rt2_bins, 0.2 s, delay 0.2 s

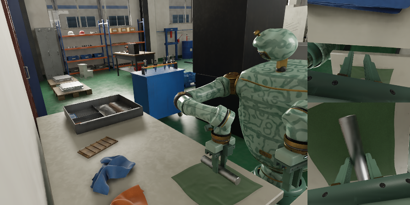R 472 -1 63, 0 -1 -100, -100 0 0, 32. L 440 231 130, 0 0 -100, 99 -15 0, 24. Base. Camera 1004 447 570, -47 -82 -32, -85 52 -7

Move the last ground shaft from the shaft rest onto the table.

0 127 127 119 128 128 128 253 128 128 128 128 128 128 199 128 128 128
